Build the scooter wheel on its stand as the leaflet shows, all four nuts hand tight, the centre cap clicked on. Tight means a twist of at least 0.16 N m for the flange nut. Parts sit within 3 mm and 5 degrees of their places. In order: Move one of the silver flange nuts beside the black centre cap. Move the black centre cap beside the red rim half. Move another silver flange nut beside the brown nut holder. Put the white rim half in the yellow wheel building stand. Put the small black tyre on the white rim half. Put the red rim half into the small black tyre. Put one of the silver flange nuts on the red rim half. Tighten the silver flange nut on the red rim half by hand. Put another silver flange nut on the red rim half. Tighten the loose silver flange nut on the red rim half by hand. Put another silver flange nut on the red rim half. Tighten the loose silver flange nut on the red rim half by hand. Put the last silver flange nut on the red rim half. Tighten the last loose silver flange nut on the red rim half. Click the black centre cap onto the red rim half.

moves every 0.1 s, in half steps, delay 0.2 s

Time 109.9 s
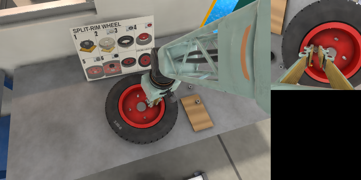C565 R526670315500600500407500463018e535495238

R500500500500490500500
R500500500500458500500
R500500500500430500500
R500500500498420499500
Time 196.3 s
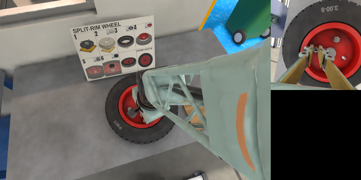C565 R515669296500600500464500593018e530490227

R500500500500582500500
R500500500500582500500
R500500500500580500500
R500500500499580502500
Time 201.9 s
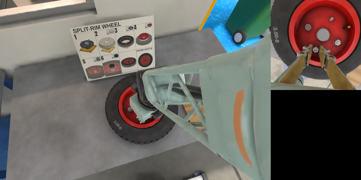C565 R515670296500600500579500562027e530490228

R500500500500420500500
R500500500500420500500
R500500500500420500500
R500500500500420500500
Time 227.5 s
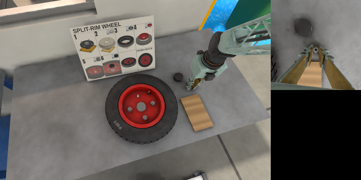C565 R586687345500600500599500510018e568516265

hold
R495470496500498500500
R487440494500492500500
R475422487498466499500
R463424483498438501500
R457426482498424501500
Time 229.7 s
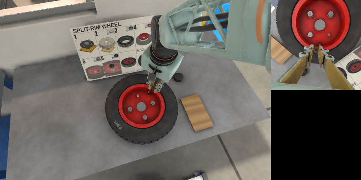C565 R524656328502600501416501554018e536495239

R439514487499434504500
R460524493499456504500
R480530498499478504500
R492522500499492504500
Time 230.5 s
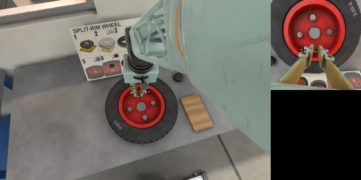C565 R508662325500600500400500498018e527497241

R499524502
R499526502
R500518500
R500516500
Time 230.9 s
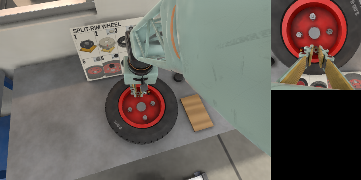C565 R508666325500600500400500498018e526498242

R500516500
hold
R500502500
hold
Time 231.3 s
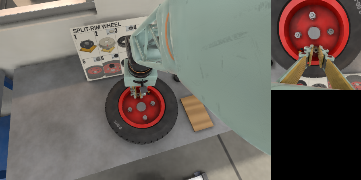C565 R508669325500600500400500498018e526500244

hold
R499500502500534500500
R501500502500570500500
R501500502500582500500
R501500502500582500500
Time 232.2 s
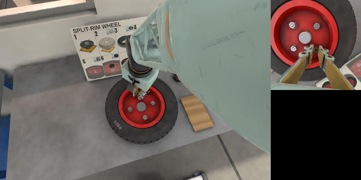C565 R508669325500600500424500565018e526500245

R504500501501582498500
R504500501501582498500
R504500501500580500500
R504500499500580500500
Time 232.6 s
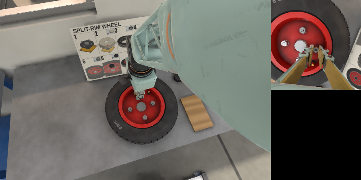C565 R508669325500600500477500597018e526500245

R504500499501580498500
R504500499499580498500
R504500499498578499500
R504500499500578500500
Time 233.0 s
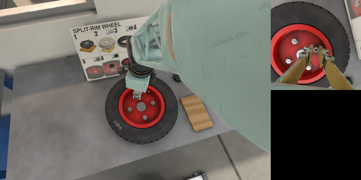C565 R508669325500600500537500593018e526500244

R505500497501578498500
R505500497499578498500
R505500497498580499500
R503500497500580500500
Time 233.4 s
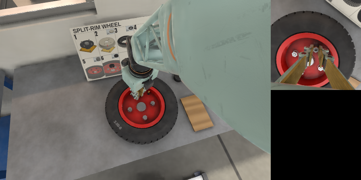C565 R508669325499600501583500556018e526500244

R503500497501578498500
R503500497498578499500
R503500497498578499500
R503500497498580499500
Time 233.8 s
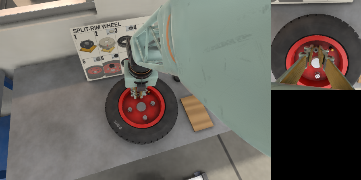C565 R508669325500600501600500499018e526500244

R503500497498580499500
R503500497498578499500
R501500496500578500500
R501500496500580500500
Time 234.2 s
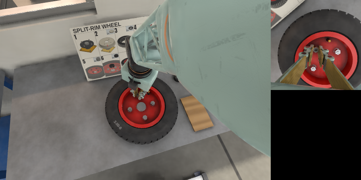C565 R508669325500600500582500442018e526500244

R501500496498580499500
R501500498498578499500
R501500498500578500500
R501500498499580502500
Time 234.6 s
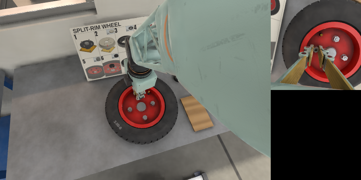C565 R508669325500600500534500406018e525500244

R501500498499580502500
R501500498500578500500
R501500498500578500500
R501500498500580500500
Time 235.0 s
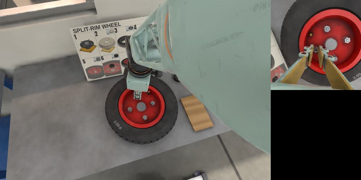C565 R508669325500600500475500403018e526500245

R500500500500580500500
R500500500500580500500
R500500500500562500514
R500500500500530500508
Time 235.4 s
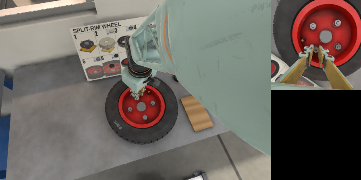C565 R508669325500600500424501435018e525500245

hold
hold
R500500500500480500500
R500500500500448500500
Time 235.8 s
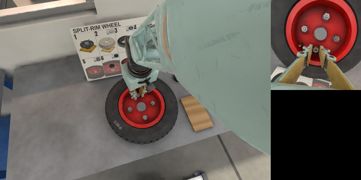C565 R508669325500600500409500459027e525500245

R500500500500426500500
R500500500500420500500
R500500500500420500500
R500500500500420500500
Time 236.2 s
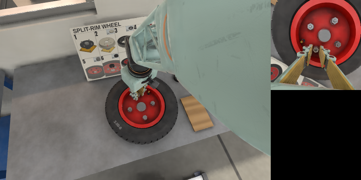C565 R508669325500600500427500431027e525500245

R500500500500420500500
R500500500500420500500
R500500500498420499500
R500500500498420499500
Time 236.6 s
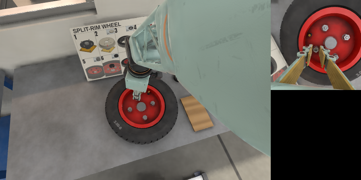C565 R508669325500600500481501402027e525500245

R500502500500420500500
R500500500500420500500
R500500500500420500500
R500500500500420500500
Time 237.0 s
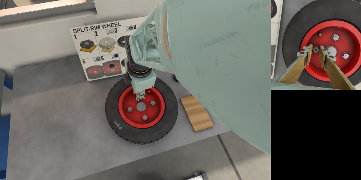C565 R508670325500600500542500409027e525500245

R500500500500420500500
R500500500500420500500
R500500500500420500500
R500500500500420500500
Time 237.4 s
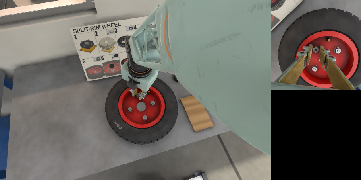C565 R508670325500600500587500450027e525500245

R500500500500420500500
R500500500500420500500
R502500501500420500500
R500500500500420500500
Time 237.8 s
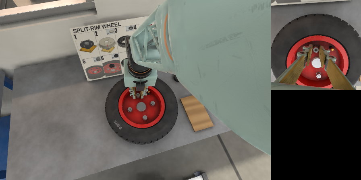C565 R508670325500600500600500510027e526500245

R500500500500420500500
R500500500500420500500
R500500500500420500500
R500500500500420500500
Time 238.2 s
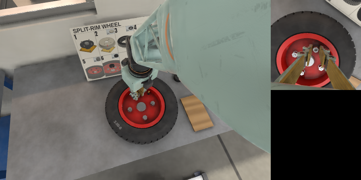C565 R508670325500600500575500566027e526500245

R500500500501420498500
R500500500501420498500
R500500500500420500500
R500500500500420500500
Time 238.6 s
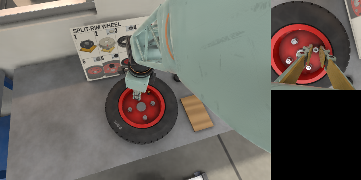C565 R508670325500600500523500597027e526500245

R500500500500420500500
R500500500500420500500
R502500501500420500500
R500500500500422500500
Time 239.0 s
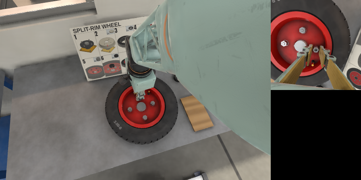C565 R508670325500600500462500593027e526500245

R500500500500444500500
R500500500500478500500
hold
R500500500500500500483
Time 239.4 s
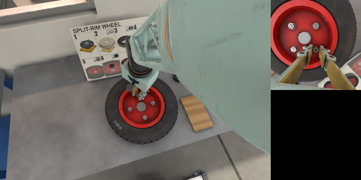C565 R508670325500600500420500560027e526500245

hold
hold
hold
hold
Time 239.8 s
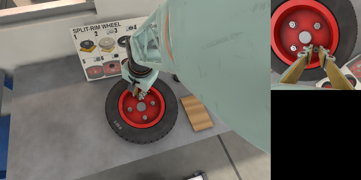C565 R508670325500600500418500558019e526500245

hold
R501500498500536500500
R501500498500570500500
R500500500500580500500
R500500500500580500500
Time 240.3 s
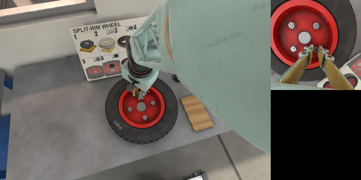C565 R508670325500600500425500567018e526500245

R500500500500580500500
R500500500500580500500
R500500500500582500500
R500500500500580500500
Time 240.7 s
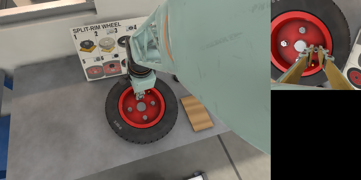C565 R508670325500600500478500597018e526500245

R500500500500580500500
R500500500500580500500
R500500500500580500500
R500500500500580500500
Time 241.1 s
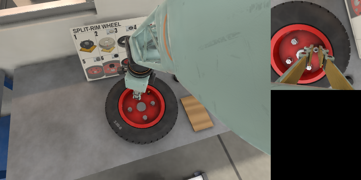C565 R508670325500600500539500592018e525500245

R500500500500580500500
R499500502500580500500
R499500502500580500500
R499500502502580501500
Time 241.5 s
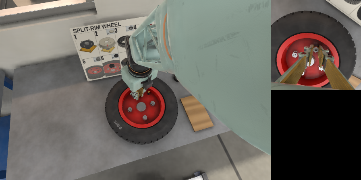C565 R508670325500600500585500553018e525500245

R499500502502580501500
R501500502500580500500
R501500502500580500500
R502500501502582501500
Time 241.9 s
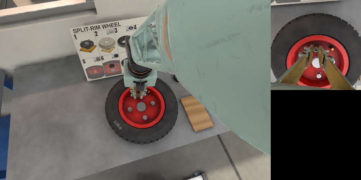C565 R508670325500600500600500494018e525500245

R502500501502580501500
R502500501500580500500
R502500501500580500500
R502500501500580500500
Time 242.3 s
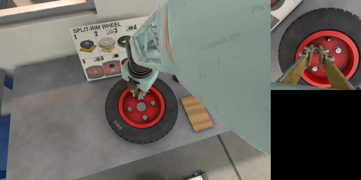C565 R508670325500600500577500437018e526500245

R502500501500580500500
R502500501500580500500
R502500501500580500500
R502500501500580500500
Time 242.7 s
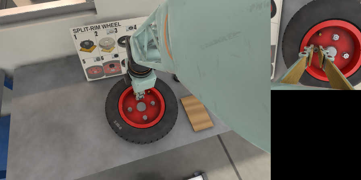C565 R507670325500600500526500404018e526500245

R502500501501580498500
R502500501501580498500
R502500499500580500500
R502500499500580500500
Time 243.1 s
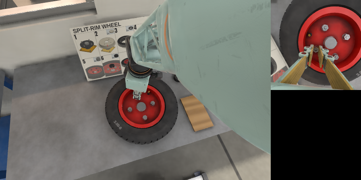C565 R507670325500600500466500406018e525500245

R502500499500582500500
R502500499500570500514
R502500499500538500508
hold
